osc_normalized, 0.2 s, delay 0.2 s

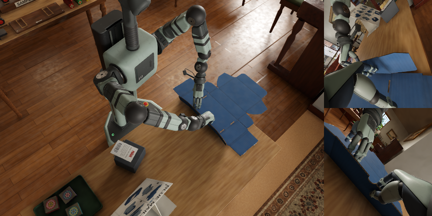R 522 50 832, 5 27 -96, 18 94 27, 0, tips 13 31 105, 18 40 105, 4 41 104, -10 41 102. L 391 124 821, 0 0 -100, -59 81 0, 81, tips 12 10 103, 18 -87 105, 3 -90 105, -11 -90 102. Base. Camera 770 -635 2017, -34 42 -84, 76 65 1

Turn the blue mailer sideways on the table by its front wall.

[-0.001, 0.027, 0.001, 0.001, -0.001, 0.028, 1.00, 0.000, 0.000, 0.000, 0.000, 0.000, 0.000, 0.000, 0.000, 0.000, 0.000, 0.000, 0.000, -0.007, 0.014, 0.003, 0.000, 0.000, 0.007, -1.00, 0.000, 0.000, 0.000, -0.001, -0.007, -0.001, 0.000, 0.000, 0.000, 0.000, 0.000, 0.000, 0.000, 0.000, 0.000]
